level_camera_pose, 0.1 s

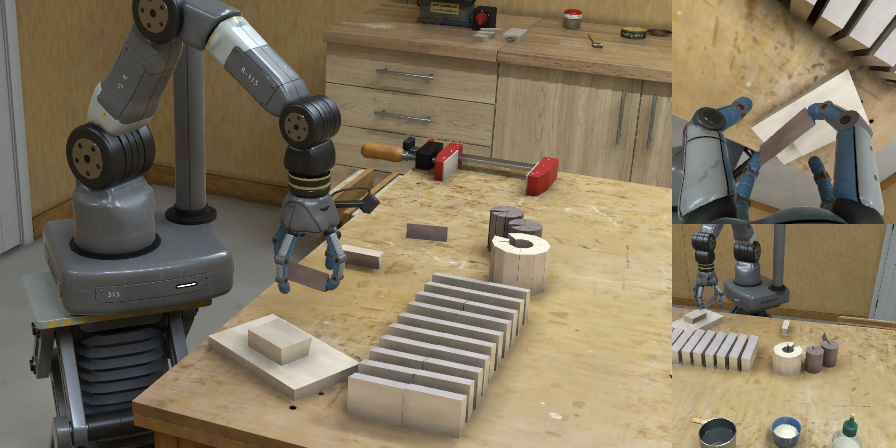R -23 659 1483, 1 100 0, -60 1 -80, 90, tips 0 -52 123, 42 0 123, 0 52 123, -42 0 123. Camera 772, 1 37 93, 100 -3 0
R494665621501600500440501420090t500500500i500500500m500500500r500500500

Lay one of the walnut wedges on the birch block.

R489666611500600500428501430090i492500499m500501500r507500499
